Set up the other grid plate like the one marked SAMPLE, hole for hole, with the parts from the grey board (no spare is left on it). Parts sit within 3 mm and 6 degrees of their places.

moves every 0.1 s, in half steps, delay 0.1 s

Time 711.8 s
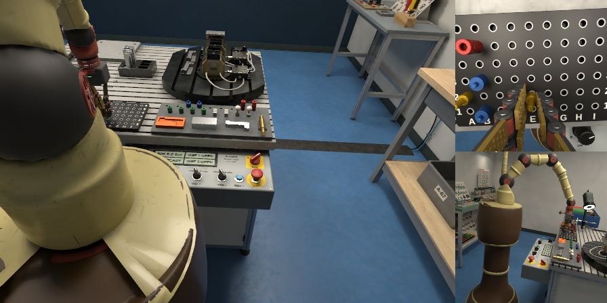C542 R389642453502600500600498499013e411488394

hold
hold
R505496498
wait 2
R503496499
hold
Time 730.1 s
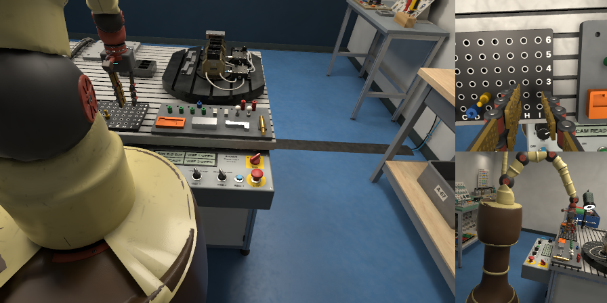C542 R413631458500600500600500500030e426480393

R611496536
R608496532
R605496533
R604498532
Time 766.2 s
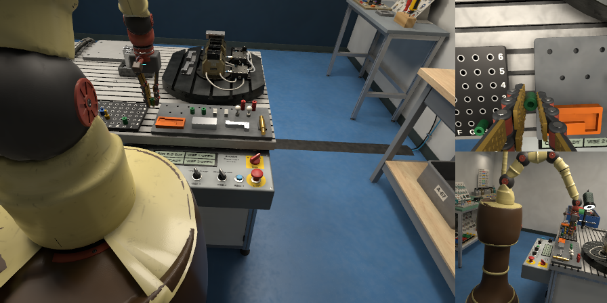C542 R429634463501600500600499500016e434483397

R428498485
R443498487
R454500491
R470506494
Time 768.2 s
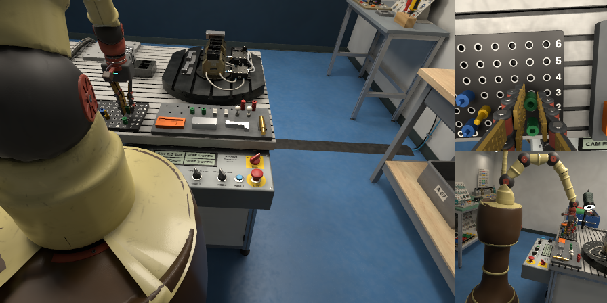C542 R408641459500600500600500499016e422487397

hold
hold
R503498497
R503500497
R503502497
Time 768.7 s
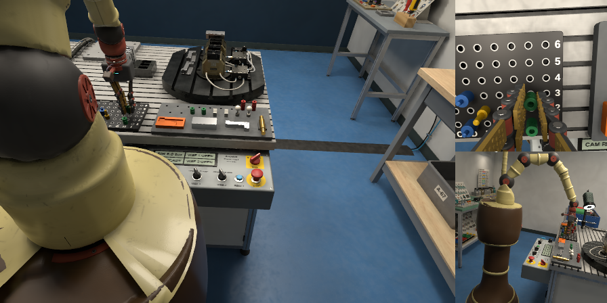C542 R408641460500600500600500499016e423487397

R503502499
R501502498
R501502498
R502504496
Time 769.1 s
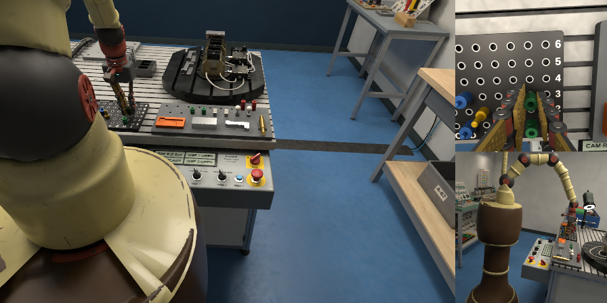C542 R408642460500600500600500499016e423488398

hold
R503502497
R501502498
R501504498
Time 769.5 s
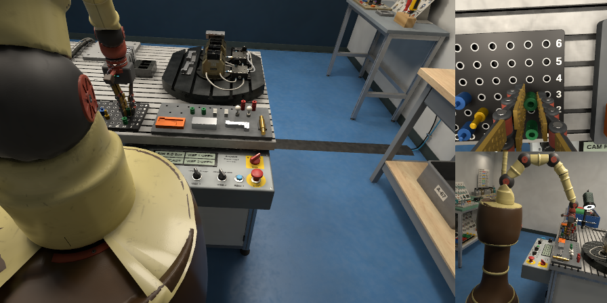C542 R408643459500600500600500499016e422489398

R503502499
R503502497
R503502497
R503502497
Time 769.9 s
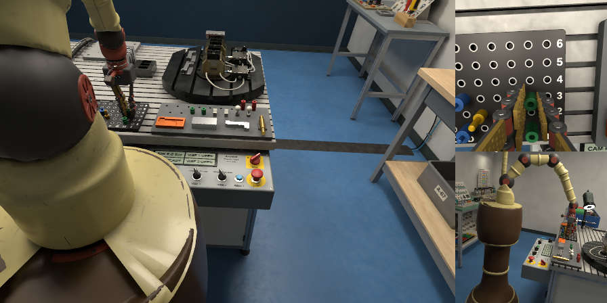C542 R408644459500600500600500499016e422490399

R503502497
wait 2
R503500499500500500514
R501500498500500500512
hold
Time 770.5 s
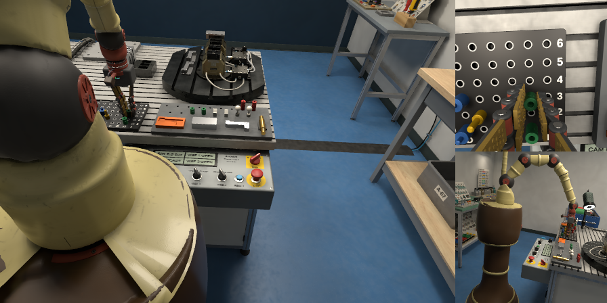C542 R408645459500600500600500499016e422490399

hold
hold
R503498499500500500500
R503498497
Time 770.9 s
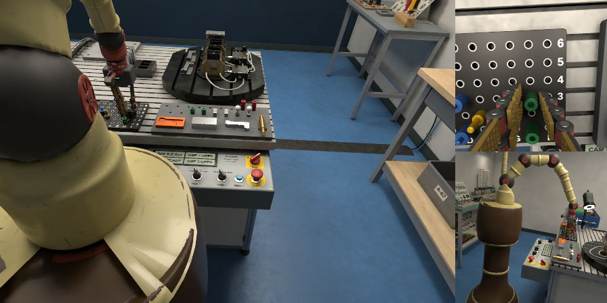C542 R408645459501600500600499499027e422490399

hold
hold
hold
R503492497
R503484497
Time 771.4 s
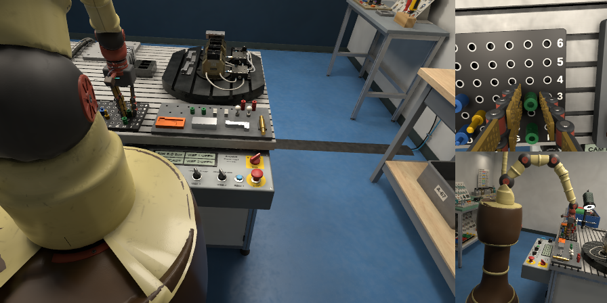C542 R408645459501600500600499499027e422490399

R503470499
R504458502
R514452504
R531456504498500499500
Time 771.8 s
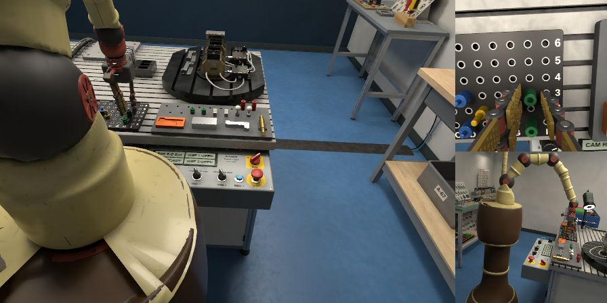C542 R408641459501600500600499499028e423487397

R560472506
R587486510
R604496511
R610498511
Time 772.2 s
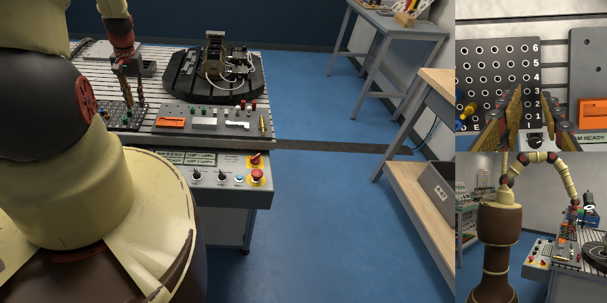C542 R419635461501600499600499499028e429483396

R610496511501500498500
R608496511
R598498509
R588500507
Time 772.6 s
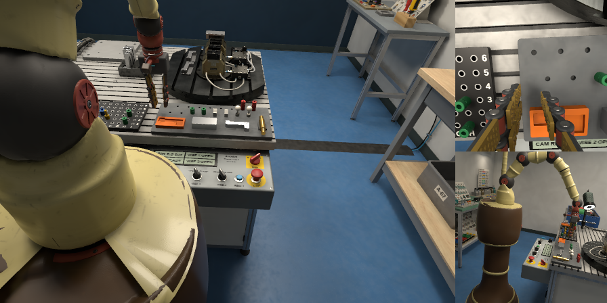C542 R440635464501600499600499499028e441483398

R578498506
R569494507
R554494505
R544496503
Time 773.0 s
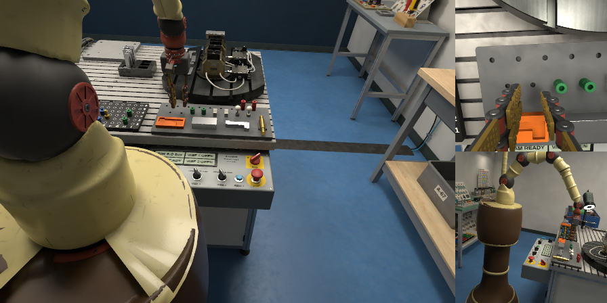C542 R457635466501600500600499499028e450485398

R536498502
R530498500
R523498501
R516498502
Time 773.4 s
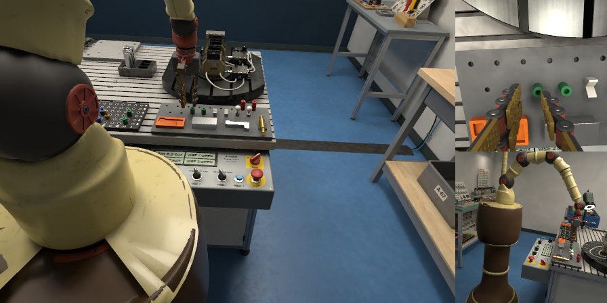C542 R465635467501600499600499499028e455486399

R508500501
R503504499
R499506497
R499504497
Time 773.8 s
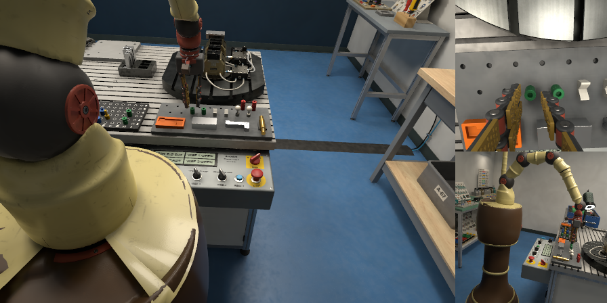C542 R468636467501600499600499499028e456487399

R499502497
R500502496
hold
hold
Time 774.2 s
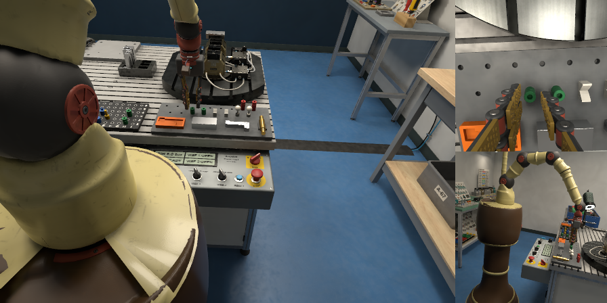C542 R468637467501600500600499499028e456488400

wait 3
R494496498
hold
hold
R497496497
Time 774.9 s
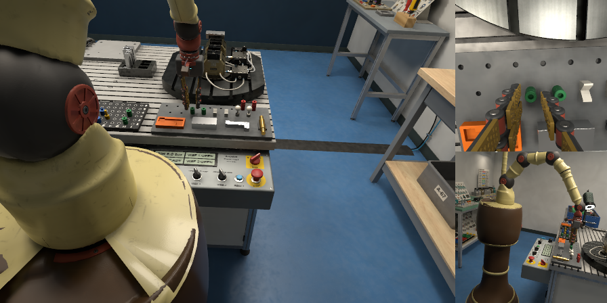C542 R467637467501600500600499499028e456488400

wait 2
R499500497
R500504496
R502510496
R502514496502498501500
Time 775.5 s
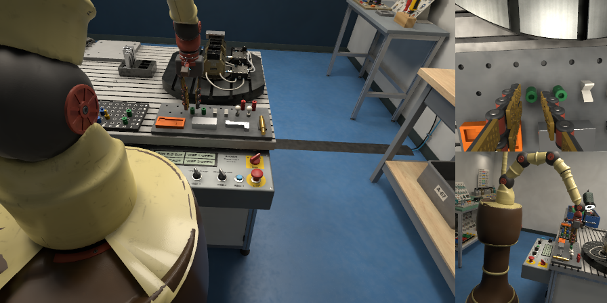C542 R467638467501600500600499499028e456488400

R502514496
R499512497
R499510497
R497508497
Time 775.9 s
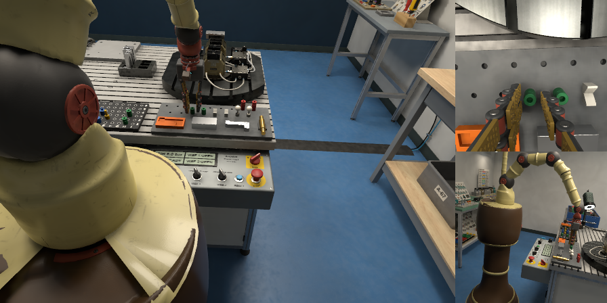C542 R468641467501600500600499500028e456490401

R499506497
R499502497
R499502497
hold
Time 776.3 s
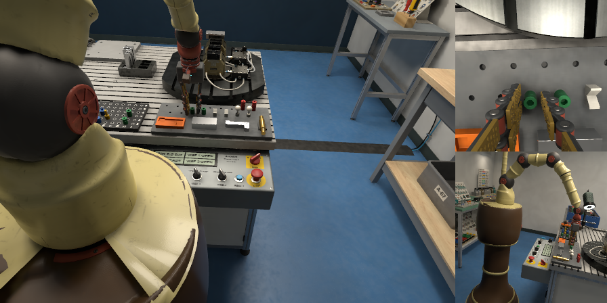C542 R468644467501600500600499500028e457492402

hold
hold
R497496497500500500472
hold
hold
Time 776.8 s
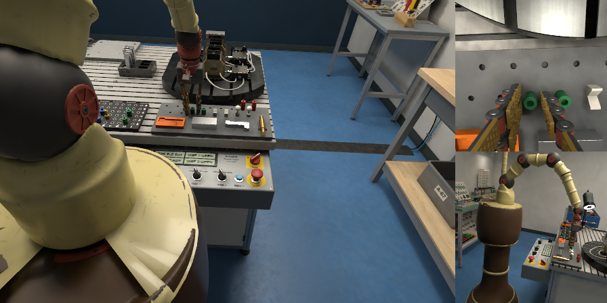C542 R467644467501600500600499500028e457492402

hold
hold
hold
hold
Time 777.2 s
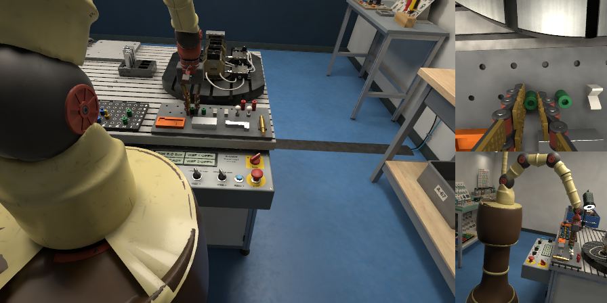C542 R467644467501600500600499500017e456492402

hold
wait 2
R499490497
R499482497
R499468497
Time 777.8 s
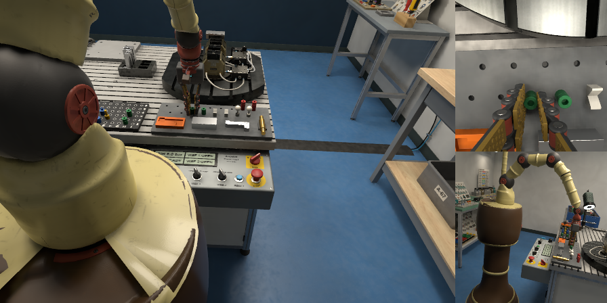C542 R467644467501600500600499500016e456492402

R496458498
R485454500
R467460501
R437476506
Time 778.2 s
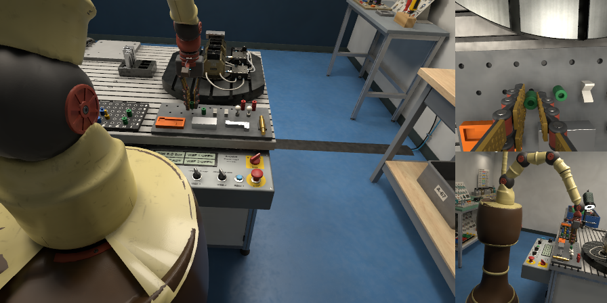C542 R467637467501600500600499500016e456487399

R410490512
R395498517
R392496520500502500500
R394492521
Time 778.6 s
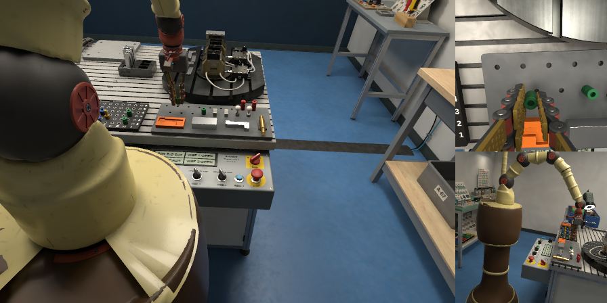C542 R451634469502600500600498500016e447486400

R395494519
R396496520
R397498518
R405498515
